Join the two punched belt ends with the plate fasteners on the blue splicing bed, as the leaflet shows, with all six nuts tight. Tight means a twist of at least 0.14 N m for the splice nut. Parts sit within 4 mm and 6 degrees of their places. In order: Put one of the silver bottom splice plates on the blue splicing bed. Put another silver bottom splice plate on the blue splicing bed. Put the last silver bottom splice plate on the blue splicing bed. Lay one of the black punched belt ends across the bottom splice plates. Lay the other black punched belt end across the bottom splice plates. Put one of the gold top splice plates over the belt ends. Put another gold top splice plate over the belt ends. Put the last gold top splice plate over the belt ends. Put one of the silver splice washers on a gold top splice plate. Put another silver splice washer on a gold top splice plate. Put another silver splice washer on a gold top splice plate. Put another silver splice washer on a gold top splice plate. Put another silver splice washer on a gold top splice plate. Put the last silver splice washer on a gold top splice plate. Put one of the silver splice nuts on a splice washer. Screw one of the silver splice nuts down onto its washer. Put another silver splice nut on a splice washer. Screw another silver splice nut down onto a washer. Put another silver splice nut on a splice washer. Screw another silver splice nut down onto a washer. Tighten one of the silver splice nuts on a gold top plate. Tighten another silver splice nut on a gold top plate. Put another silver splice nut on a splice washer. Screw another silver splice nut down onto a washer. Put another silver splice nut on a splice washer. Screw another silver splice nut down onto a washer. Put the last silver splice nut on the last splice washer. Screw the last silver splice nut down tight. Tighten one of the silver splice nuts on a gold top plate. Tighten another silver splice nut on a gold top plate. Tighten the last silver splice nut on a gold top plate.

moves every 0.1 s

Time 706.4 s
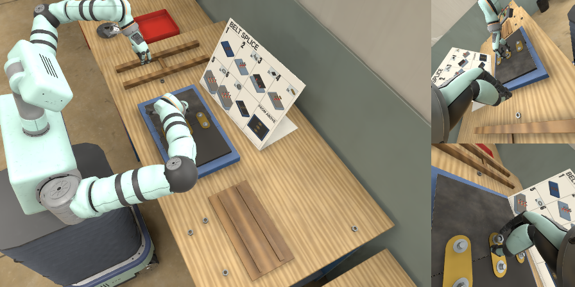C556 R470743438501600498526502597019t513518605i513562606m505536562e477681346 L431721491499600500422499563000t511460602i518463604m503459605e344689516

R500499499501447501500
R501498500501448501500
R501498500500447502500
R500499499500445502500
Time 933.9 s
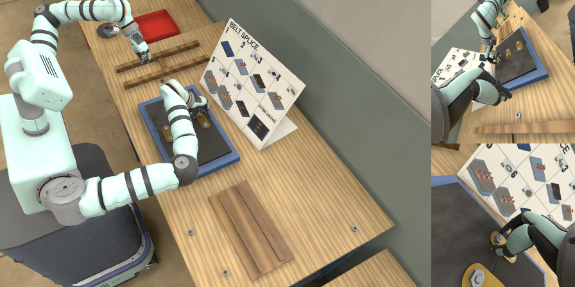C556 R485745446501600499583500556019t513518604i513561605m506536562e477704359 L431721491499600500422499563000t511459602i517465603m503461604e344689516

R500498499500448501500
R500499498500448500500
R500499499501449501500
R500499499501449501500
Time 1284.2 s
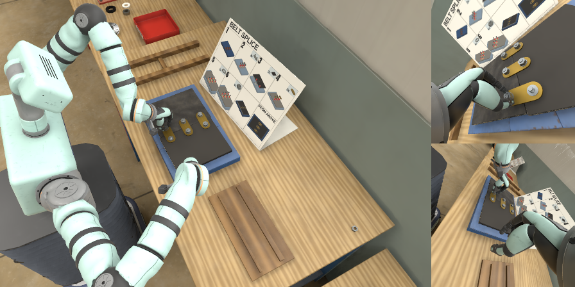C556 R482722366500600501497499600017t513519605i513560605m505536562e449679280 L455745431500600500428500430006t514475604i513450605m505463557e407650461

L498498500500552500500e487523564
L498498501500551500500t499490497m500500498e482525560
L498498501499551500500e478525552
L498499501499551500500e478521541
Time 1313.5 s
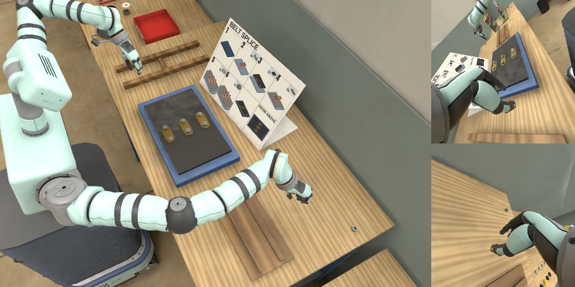C556 R565739356500600500594500467017t513519605i512560606m505536562e478691324 L424722480500600500421501562017t513481604i513439605m505463562e335676511

B501489504
B503478508
B505466513
B506456517
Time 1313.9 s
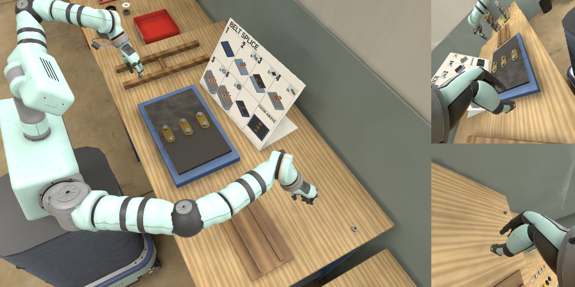C556 R570738355500600499595500470017t513519605i512560606m505536562e485691319 L426722475501600499420501560017t513481604i513439605m505463562e337676503

B507448519
B509442521
B509438523
B509437524
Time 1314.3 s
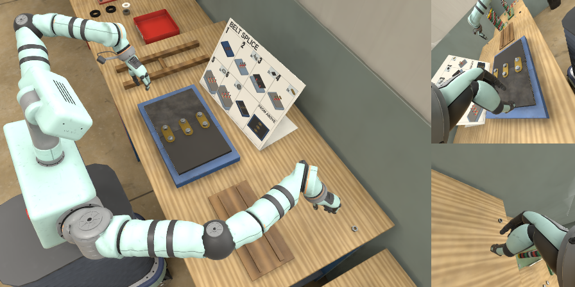C556 R586739347500600500597500476017t513519605i512560606m505536562e503691307 L435722458501600500416501555017t513481604i513439605m505463562e344676480

B509439523
B509442521
B508447519
B506455517
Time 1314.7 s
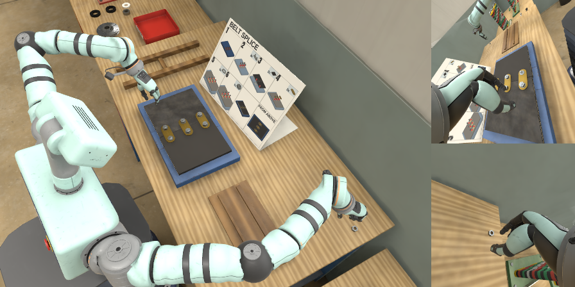C556 R603739341500600500598500482017t513519605i512560606m505536562e523691296 L445722441500600500413500549017t513481604i513439605m505463562e352676458

B505465513
B503476509
B501488505
hold
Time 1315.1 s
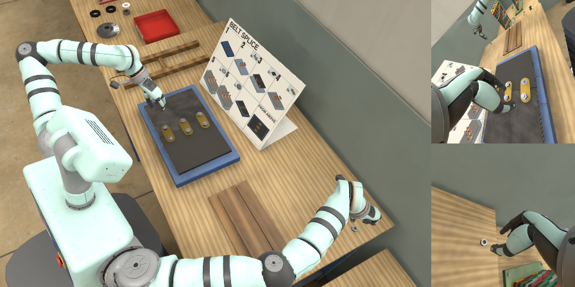C556 R611739339500600500599500485017t513519605i512560606m505536562e531691291 L449722434500600500411500546017t513481604i513439605m505463562e355677448

hold
hold
hold
hold
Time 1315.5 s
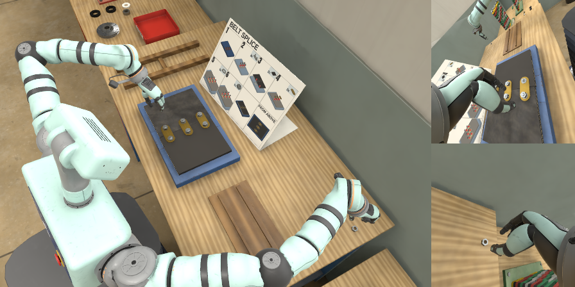C556 R610739340500600500599500485017t513519605i512560606m505536562e531691291 L449722435501600500411501546017t513481604i513439605m505463562e356676449

hold
hold
hold
R500504499
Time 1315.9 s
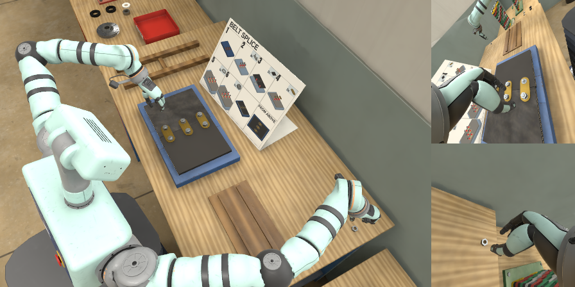C556 R610739339500600500599500485017t513519605i512560606m505536562e531691291 L449722435501600500411501546017t513481604i513439605m505463562e356676449

R502512498
R504518498
R504520498
R503519498
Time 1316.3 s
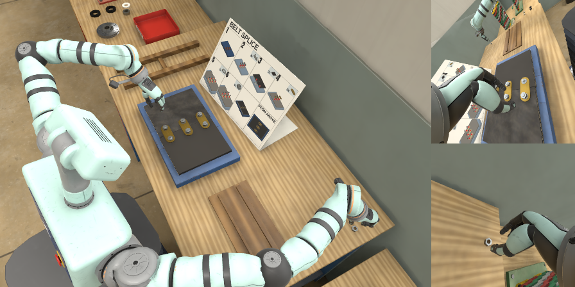C556 R612747339500600500599500485017t513519605i512560606m505536562e532695293 L449722435500600500411501546017t513481604i513439605m505463562e356676449

R501516499
R499513500
R498509500
R499504499
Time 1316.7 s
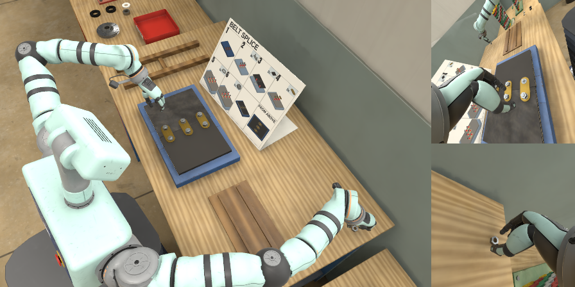C556 R612753339500600500599500485017t513519605i512560606m505536562e532699294 L449722435501600500411501546017t513481604i513439605m505463562e356676449

R499500499
hold
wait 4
R498498498
hold
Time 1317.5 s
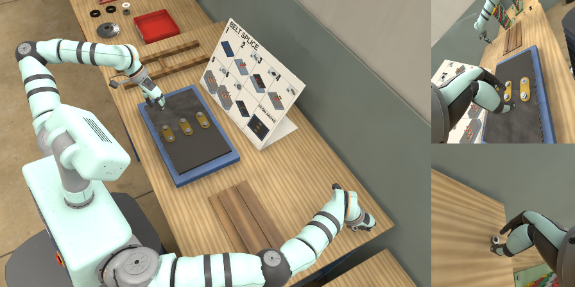C556 R612754339500600500599500485017t513519605i512560606m505536562e532699294 L449722435500600500411501546017t513481604i513439605m505463562e356676449

hold
hold
R500500499
R500503499
R499504499
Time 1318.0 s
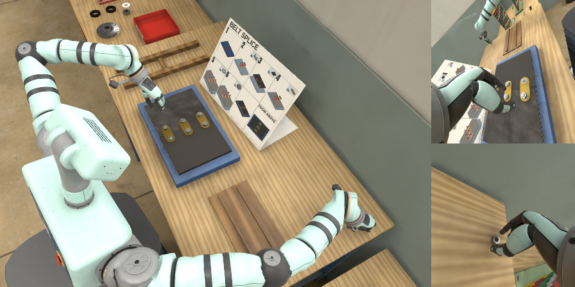C556 R613755338500600500599500485017t513519605i512560606m505536562e532699294 L449722435500600500411501546017t513481604i513439605m505463562e356676449

R498503499
R498502499
R499502499
hold
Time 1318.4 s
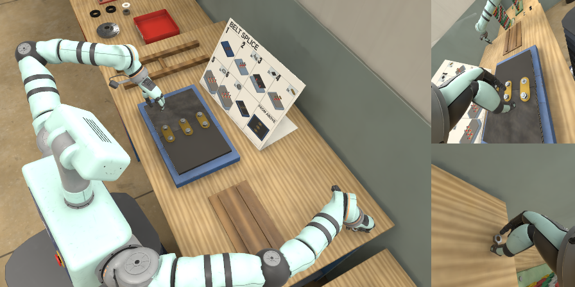C556 R613756338500600500599500485017t513519605i512560605m505536562e532700294 L449722435501600500411501546017t513481604i513439605m505463562e356676449

hold
hold
Rt500506500i500494500
hold
Rt500507500i500494500
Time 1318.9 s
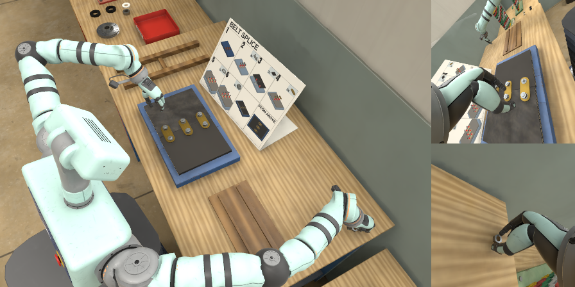C556 R613756338500600500599500485011t513523605i512556606m505536562e532700294 L449722435501600500411501546017t513481604i513439605m505463562e356676449

Rt500506500i501493500
Rt500506500i501493500
Rt500506499i501493499
Rt501504499i501495499
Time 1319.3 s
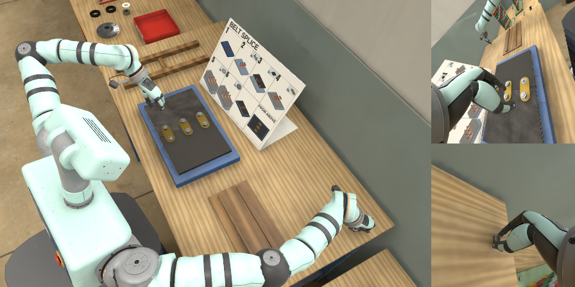C556 R613756338500600500599500485006t512527605i513553606m505536562e532700294 L449722435501600500411501546017t513481604i513439605m505463562e356676449

R498500500t501508497i502491497m500500498
R498498500m500500497
R499495500t500509497i501490497
R499491499m500500497
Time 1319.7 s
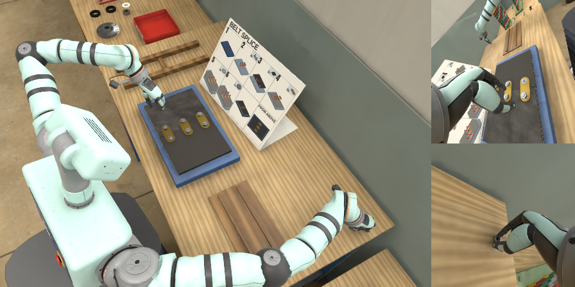C556 R613756339500600500599500485005t513527605i513552606m505537560e532700295 L449722435500600500411501546017t513481604i513439605m505463562e356677449

R498491499t501509498m500500497
hold
hold
Rm500500497
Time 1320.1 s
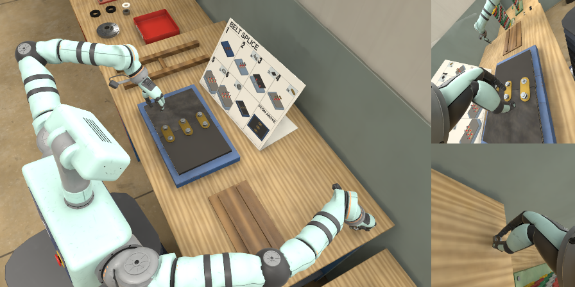C556 R613754339500600500599500485005t513527605i513552606m505537557e532699294 L449722435501600500411501546017t513481604i513439605m505463562e356676449

hold
R499494499
R499487499
R497479499
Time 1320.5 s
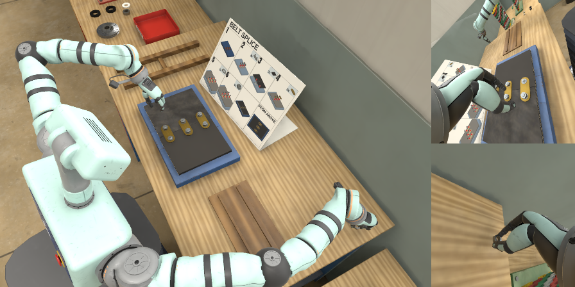C556 R613750339500600500599500485005t513527605i513552606m506537555e532698294 L449722435500600500411501546017t513481604i513439605m505463562e356676449

R495474500
R488472503500497500500
R477474507500492500500e498481483
R467480510500489500500
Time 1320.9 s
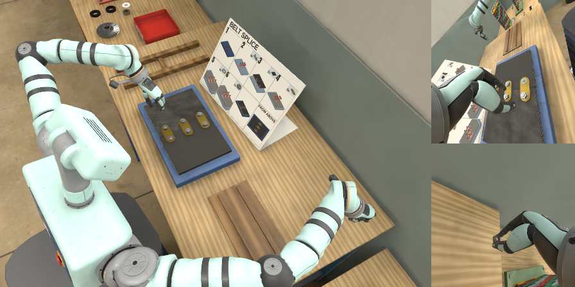C556 R606740341501600500600499493005t513527605i513552606m506537555e531691288 L449722435500600500411501546017t513481604i513439605m505463562e356677449

R461488514500487501500
R459493515500486501500
R458496514500485501500
R458497514500485501500
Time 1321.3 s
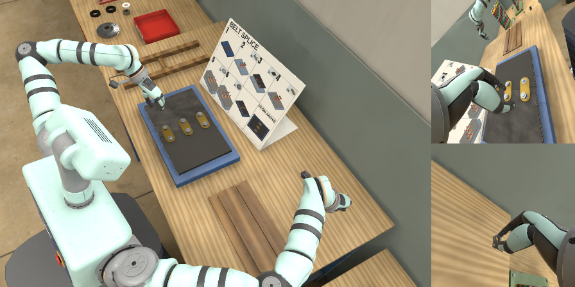C556 R588737347501600500599499515005t513527605i513552606m506537555e530687278 L449722435500600500411501546017t513481604i513439605m505463562e356677449

R457498514500485501500
R457497515500485501500
R458496516500486502500
R457495517500486502500
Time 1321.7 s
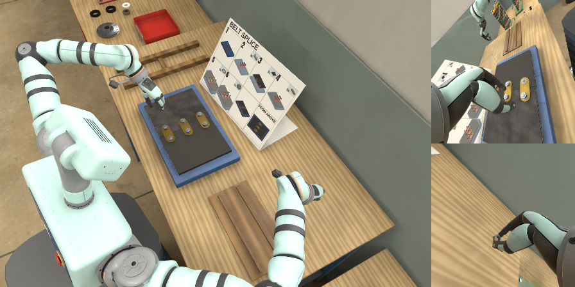C556 R572736353501600500594499533005t513527605i513552606m506537555e528685274 L449722435500600500411501546017t513481604i513439605m505463562e356677449

R456495517500485501500
R456495516500485501500e499494501
R457495515500485501500
R457496515500485501500
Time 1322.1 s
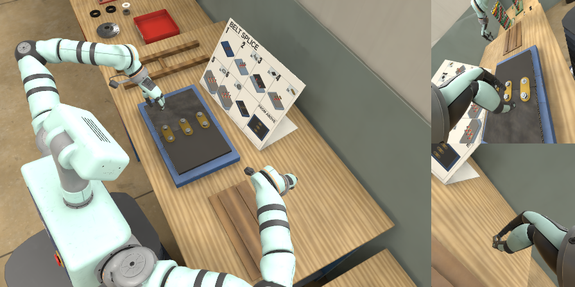C556 R551734361501600500583500556005t513527605i513552606m506537555e527682273 L449722435500600500411501546017t513481604i513439605m505463562e356676449

R457499515500485501500
R457498516500485501500
R457497516500485501500
R457497515500485501500
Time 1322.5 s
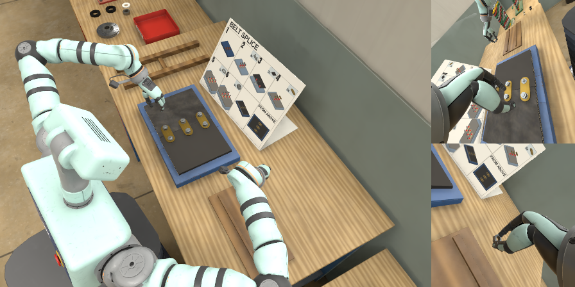C556 R532734368501600499568500573005t513527605i513552606m506537555e528682277 L449722435500600500411501546017t513481604i513439605m505463562e356676449

R456497514501485501500
R456497514501486501500
R457497515500486501500
R460497515500486500500e501496523
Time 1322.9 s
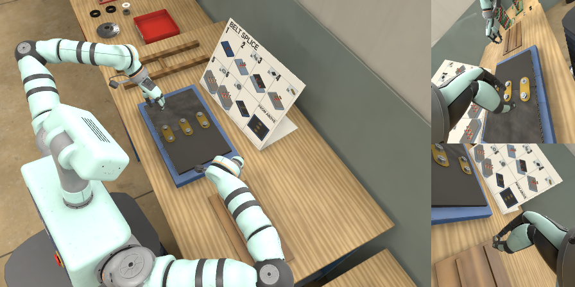C556 R513733375500600500551500586005t513527605i513552606m506537555e529681285 L449722435500600500411501546017t513481604i513439605m505463562e356676449

R462496513500486500500
R465496511500488501500
R470496509500490501500
R475497507500492500500
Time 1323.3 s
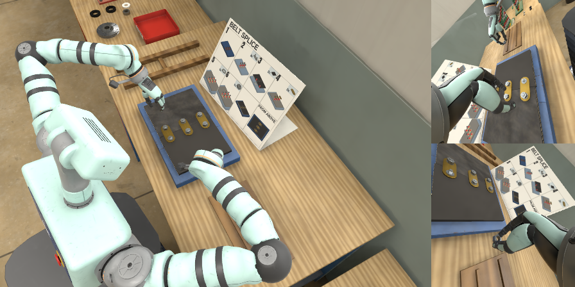C556 R499732380500600499535500594005t513527605i513551606m506537555e529680294 L449722435501600500411501546017t513481604i513439605m505463562e356676449

R481498506501493500500
R488498504501495501500
R495498501
hold
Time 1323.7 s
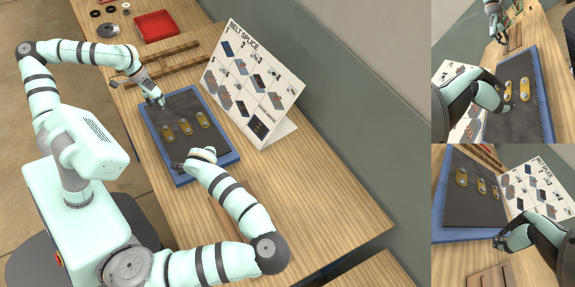C556 R494732382500600500530500595005t513527605i513551606m506537555e529680297 L449722435501600500411501546017t513481604i513439605m505463562e356676449

hold
hold
hold
R500499498
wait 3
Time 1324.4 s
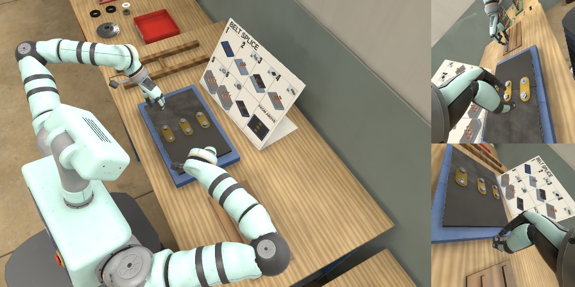C556 R494732382500600500530500595005t513527605i513551606m506537555e529680297 L449722435501600500411501546017t513481604i513439605m505463562e356676449

B500503499
B499511496
B497522491
B496534487
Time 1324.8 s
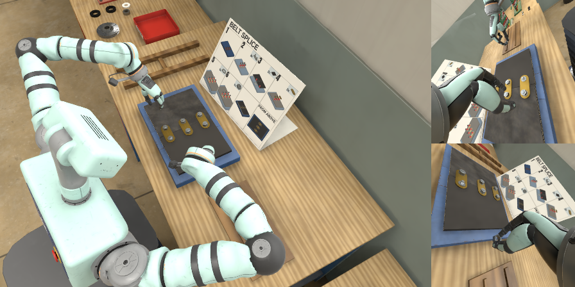C556 R492732384499600501532500595005t513527605i513551606m506537555e525680299 L447722438500600500412500548017t513481604i513439605m505463562e354676453

B496544484
B495552481
B495558479
R500499500 B495562477
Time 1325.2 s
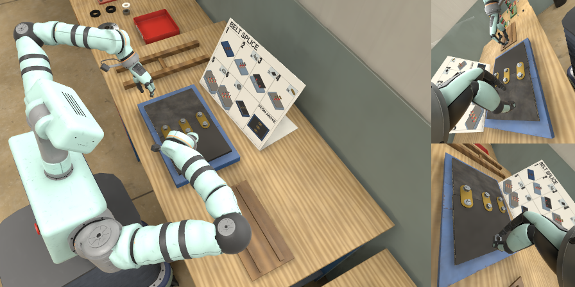C556 R479732397500600500537500593005t513527605i513551606m506537555e509680309 L437722454501600500415501553017t513481604i513439605m505463562e347676472

B494563476
B494562477
B495559478
B495553480
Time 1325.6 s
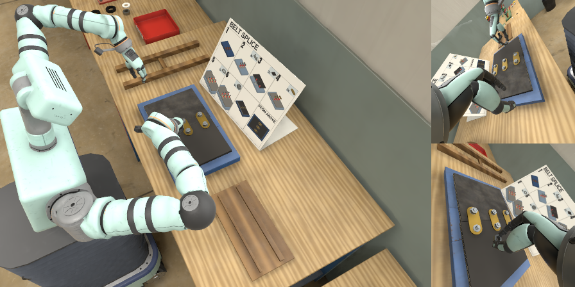C556 R466732412500600500544500590005t513527605i513551606m506537555e489680322 L428722472501600499419501559017t513481604i513439605m505463562e340676496

R501499497500500500500 B495545484
R501499496 B497535487
B498524491
B499512495
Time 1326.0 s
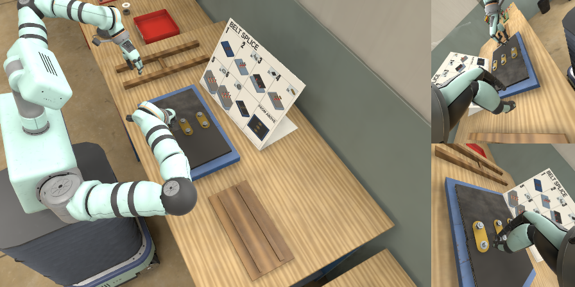C556 R460732420500600500547500588005t513527605i513551606m506537555e478680329 L425722481501600499421501562017t513481604i513439605m505463562e337676511

hold
hold
hold
hold
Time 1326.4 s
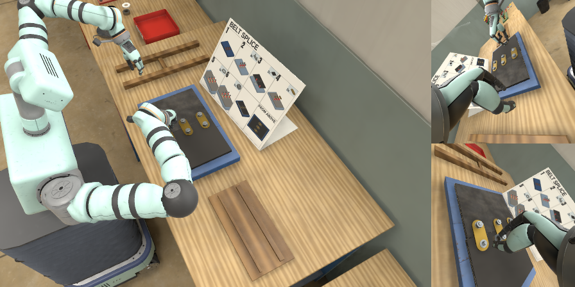C556 R460732419500600500547500588005t513527605i513551606m506537555e478680330 L425722480500600500421500562017t513481604i513439605m505463562e336676511

R498499501 L498499501e502507501
R498504499
R499510498
R499512498
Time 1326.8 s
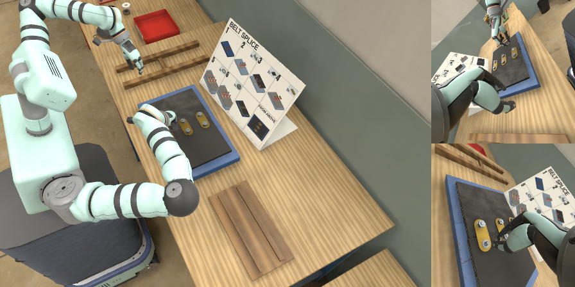C556 R460735420500600500547500588005t513527605i513551606m506537555e479682331 L425722481500600500421501562017t513481604i513439605m505463562e336678511

R498514497
R499511498
R499509499
hold
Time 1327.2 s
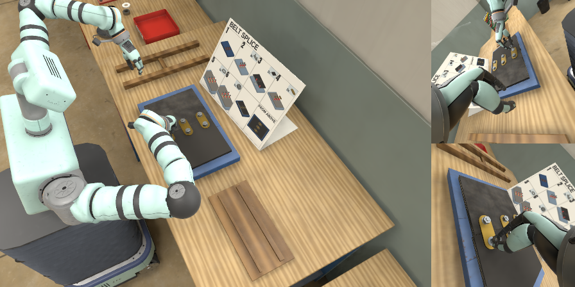C556 R460741419500600500547500588005t513527605i513551606m506537555e480686331 L425722481500600500421501562017t513481604i513439605m505463562e336678511

R500500499
hold
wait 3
R500500499
R499501499
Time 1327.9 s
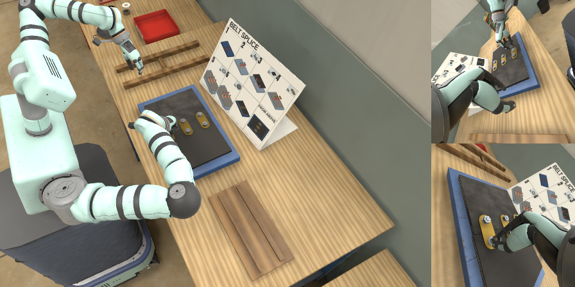C556 R460741419500600500547500588005t513527605i513551606m506537555e480686331 L425722481500600500421501562017t513481604i513439605m505463562e336678511

hold
R499500499
R499501499
hold
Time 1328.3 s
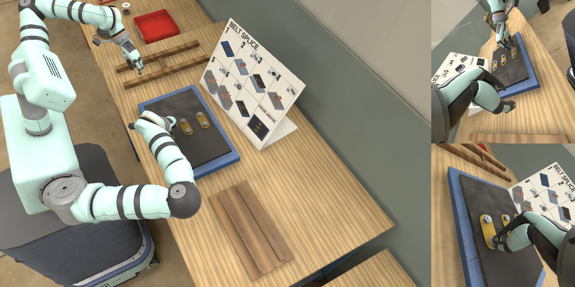C556 R460742419500600500547500588005t513527605i513551606m506537555e480687331 L425722481500600500421501562017t513481604i513439605m505463562e336678511

R499500499
R500501499
R500501498
R499500498
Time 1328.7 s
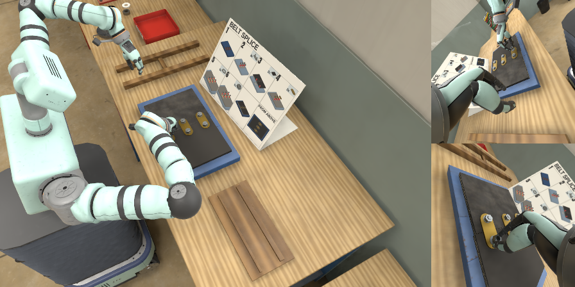C556 R460743419500600500547500588005t513527605i513552606m506537555e480687331 L425722481500600500421501562017t513481604i513439605m505463562e336678511

R499500499
hold
hold
hold
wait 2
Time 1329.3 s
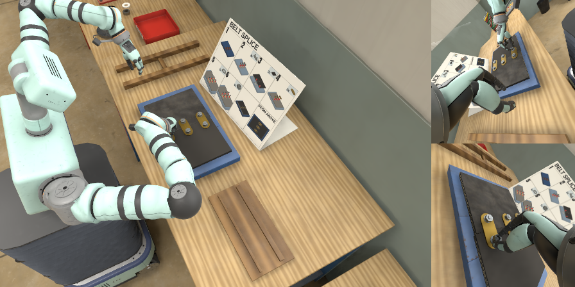C556 R460743419500600500547500588005t513527605i513552606m506537555e480687331 L425722481500600500421501562017t513481604i513439605m505463562e336678511

R499499498500508500500t501512497i502487496m500501499
R499499498500518500500t501513496
R499499499500527500500m500501498
R499499499500533500500i502486495
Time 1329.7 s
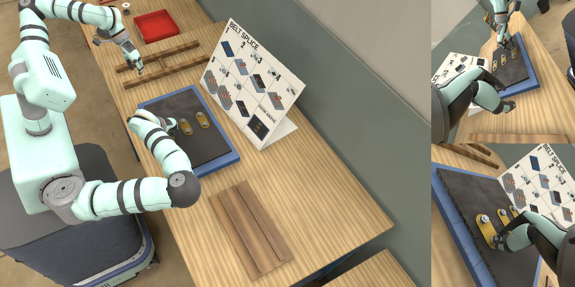C556 R460743419499600500567500574005t513528605i513552606m506538554e480684337 L425722481500600500421501562017t513481604i513439605m505463562e336678511

R499499499500536500500t502512496
R500499499499536499500
R500499499499536499500
R499500499500537500500
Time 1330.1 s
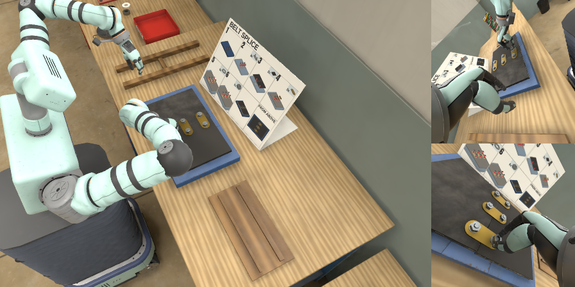C556 R460743420500600500598500521005t513527605i513551605m506538553e474673353 L425722481500600500421501562017t513481604i513439605m505463562e336678511

R499500499500537500500e476471536
R499500499499535500500e457453540
R499499499499529500500e447450537
R500498499500522500500e456466528
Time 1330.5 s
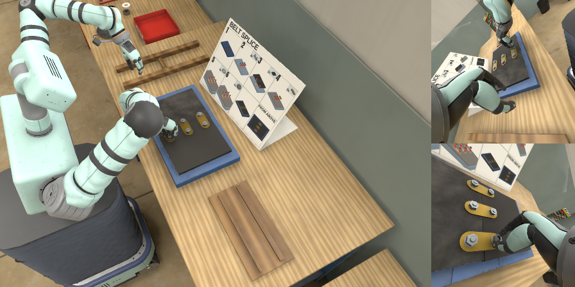C556 R459743420500600500596500474005t513527605i513551605m506538553e457655369 L425722481500600500421501562017t513481604i513439605m505463562e336678511

R501498499500512500500e476485516
R501498499500504500500e493497506
hold
hold
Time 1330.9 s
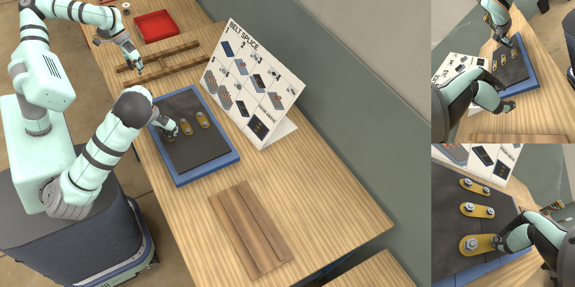C556 R460743420499600500594501467006t512526605i513550605m506538553e451651372 L425722481500600500421501562017t513481604i513439605m505463562e337678511

Rt502511497i501492497
R499499499t501504499i501497499
Rt500499500i500501500
Ri500501500
Rt500498500i499502500
Rt500498500i499502500
Rt501495500i500505500m500500501
Rt501493500i500508500m500500502
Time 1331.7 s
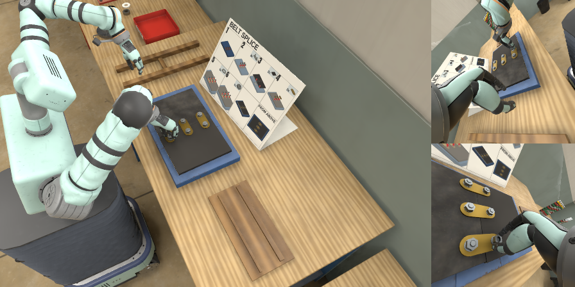C556 R460743420499600500594501467011t512522605i513554605m506538553e451651373 L425722481500600500421501562017t513481604i513439605m505463562e336678511

Rm500499506
Rt500497500m500500505
Rm500500505
Rm500500504
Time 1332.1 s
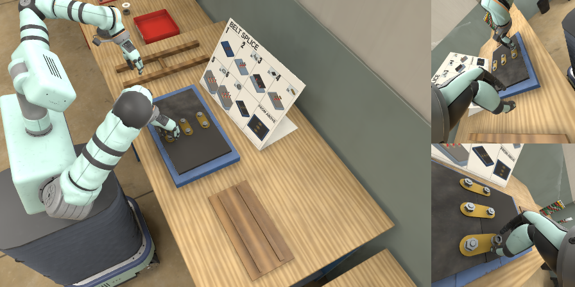C556 R460743420499600500594501467020t512517605i513561605m506537558e451651373 L425722481500600500421501562017t513481604i513439605m505463562e336678511

R500499498500498500500m500499504
R500499498500488500500
R499499499500476500500
R499499499501463500500
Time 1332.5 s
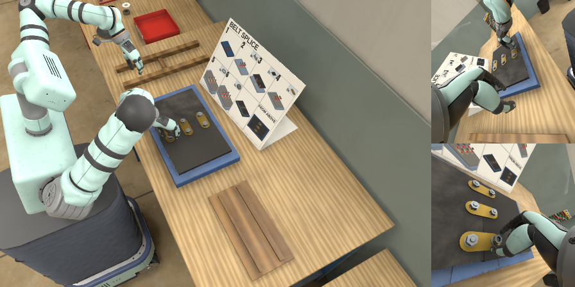C556 R460743420499600499599500485020t512517605i513561605m506536562e454651369 L425722481501600499421501562017t513481604i513439605m505463562e336678511

R500499498501453500500
R500499498501449500500
R499499498501449500500
R499499498501449500500
